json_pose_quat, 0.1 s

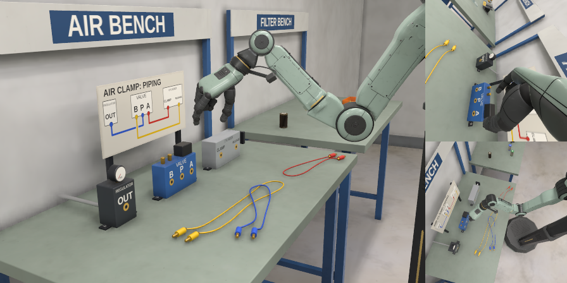R 266 580 230, 36 18 -92, -38 92 3, 47, tips 20 10 149, 20 102 150, 8 52 89, -14 48 80. Base. Camera -975 743 500, 96 -13 -26, -14 -99 -2
{"arm": {"position": [0.266, 0.580, 0.230], "rotation": [0.198, -0.188, 0.961, 0.053], "gripper": 0.047, "thumb": [0.020, 0.010, 0.149], "index": [0.020, 0.102, 0.150], "middle": [0.008, 0.052, 0.089], "ring": [-0.014, 0.048, 0.080]}, "base": [0.000, 0.000, 0.000]}

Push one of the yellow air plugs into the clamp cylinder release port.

{"arm": {"position": [0.240, 0.592, 0.220], "rotation": [0.207, -0.261, 0.940, 0.076], "thumb": [0.020, 0.011, 0.149], "middle": [0.008, 0.052, 0.090]}}
